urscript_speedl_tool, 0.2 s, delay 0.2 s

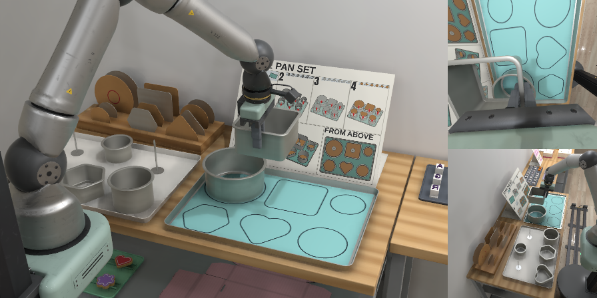R 60 714 1300, 2 100 8, -39 8 -92, 7. Base. Camera 1736, -2 49 87, 100 3 0

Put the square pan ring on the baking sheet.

speedl(in_tool([0.142, 0.008, 0.057, -0.01, -0.01, -0.02]), a=5)
rq_move(254)
set_base([0.000, 0.000, 0.00])
